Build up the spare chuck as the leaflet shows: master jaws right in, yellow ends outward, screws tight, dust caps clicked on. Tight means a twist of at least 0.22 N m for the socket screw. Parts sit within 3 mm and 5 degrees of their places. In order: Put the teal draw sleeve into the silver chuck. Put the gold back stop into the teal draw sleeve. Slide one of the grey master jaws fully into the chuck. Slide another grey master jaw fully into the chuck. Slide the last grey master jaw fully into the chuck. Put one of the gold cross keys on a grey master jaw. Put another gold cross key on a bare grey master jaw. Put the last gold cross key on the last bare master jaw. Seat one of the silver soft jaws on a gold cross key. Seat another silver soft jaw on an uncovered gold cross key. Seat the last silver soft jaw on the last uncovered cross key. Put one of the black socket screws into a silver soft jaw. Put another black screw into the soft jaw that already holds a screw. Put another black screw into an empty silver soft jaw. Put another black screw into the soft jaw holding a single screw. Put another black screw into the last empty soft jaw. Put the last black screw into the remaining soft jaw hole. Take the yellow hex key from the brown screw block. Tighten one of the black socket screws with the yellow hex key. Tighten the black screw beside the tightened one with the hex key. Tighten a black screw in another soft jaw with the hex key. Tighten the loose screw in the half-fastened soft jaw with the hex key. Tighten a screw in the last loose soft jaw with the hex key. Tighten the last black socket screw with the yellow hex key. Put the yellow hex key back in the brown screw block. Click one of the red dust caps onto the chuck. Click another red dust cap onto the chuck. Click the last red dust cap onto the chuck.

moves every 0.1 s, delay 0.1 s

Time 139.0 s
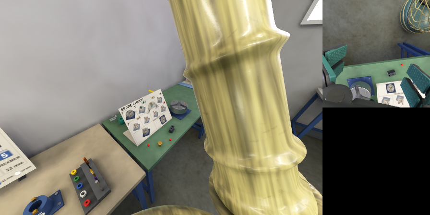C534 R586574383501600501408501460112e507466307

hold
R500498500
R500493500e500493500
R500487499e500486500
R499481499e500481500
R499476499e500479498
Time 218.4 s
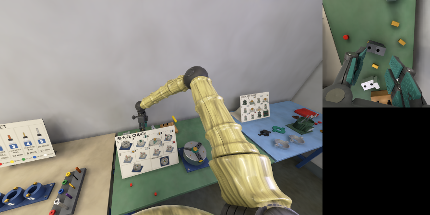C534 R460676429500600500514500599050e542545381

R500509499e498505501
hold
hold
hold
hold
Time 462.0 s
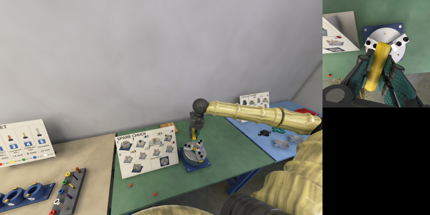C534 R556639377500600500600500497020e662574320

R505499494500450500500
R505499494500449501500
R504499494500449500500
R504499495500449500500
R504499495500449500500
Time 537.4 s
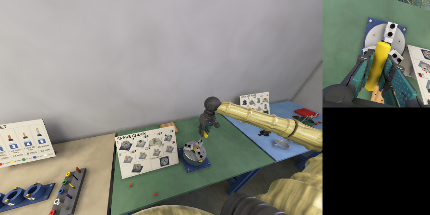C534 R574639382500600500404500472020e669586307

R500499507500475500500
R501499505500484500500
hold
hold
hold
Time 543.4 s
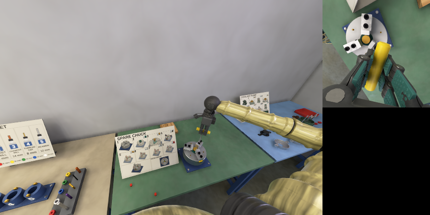C534 R575639384500600500537500593020e668586308

R500499501500449500500
R499499501500449500500
R499499501500448500500
R499500500500448500500
R499500500500449500500
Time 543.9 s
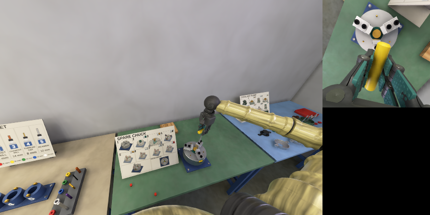C534 R575639385500600500444500583020e668585309

R498499500500449500500
R498499500500448500500
R498499500500448500500
R498499500500449500500
R499499500500452500500
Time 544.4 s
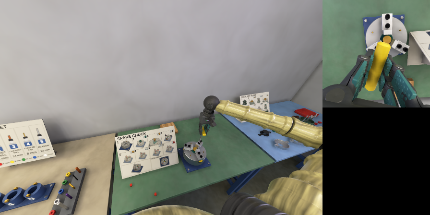C534 R575639385501600500400501501020e668584309

R499499499500470500500
R499499499500489500500
hold
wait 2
R499500499
R499501499
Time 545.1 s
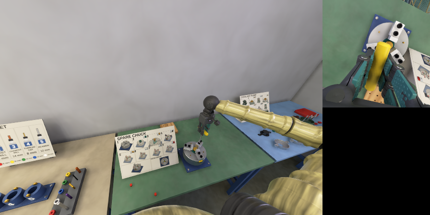C534 R574639385501600500406501465020e668584310

R499503499501501501500
R500503499
R500502499500506500500
R500501500500513500500
R499500500500528500500
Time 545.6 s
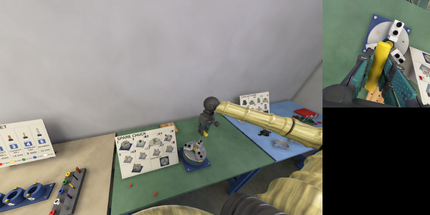C534 R574641385500600500404500472020e668585309

R500499500500543500500
R500499499500550500500
R500499499500552500500
R500499499500552500500
R500499499500552500500
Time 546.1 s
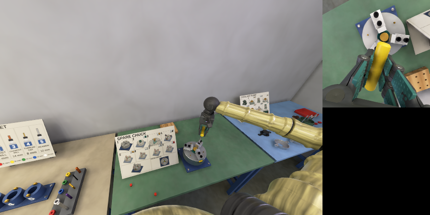C534 R575641385500600500415500552020e668585309

R500499498500552500500
R500499498500551500500
R499499498500551500500
R499499499500552500500
R499499499500552500500
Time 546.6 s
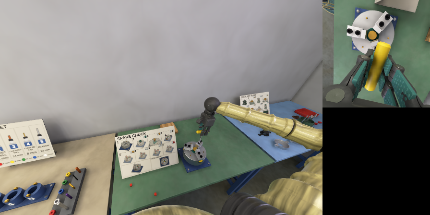C534 R575641384500600500494500600020e668586308

R499499499500551500500
R498499499500551499500
R498499499500552499500
R498499499500552500500
R499499499500552500500
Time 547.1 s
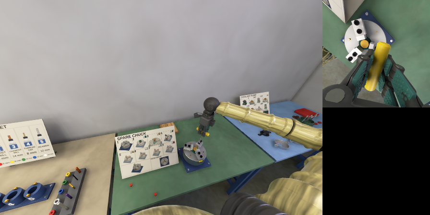C534 R575641384500600500579500561020e668586308

R499499499500552500500
R498499499500552500500
R498499500500551499500
R498499500499551499500
R498499500499552500500
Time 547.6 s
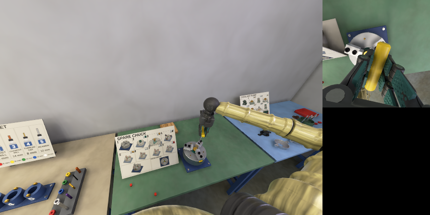C534 R574641384500600500595500469020e668586308

R499499500500552500500
R499499500500552500500
R499499501500552500500
R499499501499551500500
R499499501499551500500
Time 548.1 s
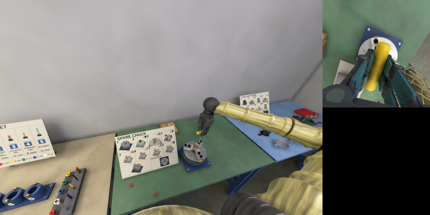C534 R574641384500600500528500404020e668585309

R500499500500551500500
R499498500500533500500
R499495500500508500500
R499493499500492500500
R499494499500475500500
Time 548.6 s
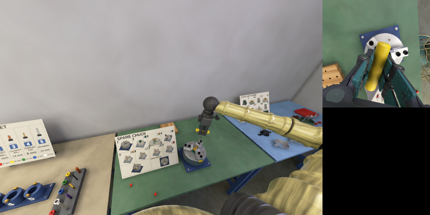C534 R574640385500600500474500403020e668585309

R499498498500459500500
R499500498500451500500
R499500498500449500500
R500499498501449500500
R500499498501449500500
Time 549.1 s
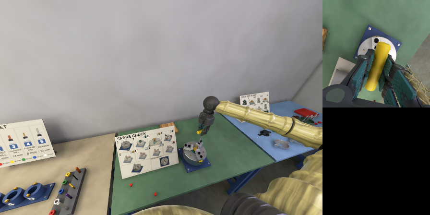C534 R574639384500600500552500414020e668585309

R500499498500449500500
R500499499500449500500
R500499499500448500500
R500499499500448500500
R501499499500449500500
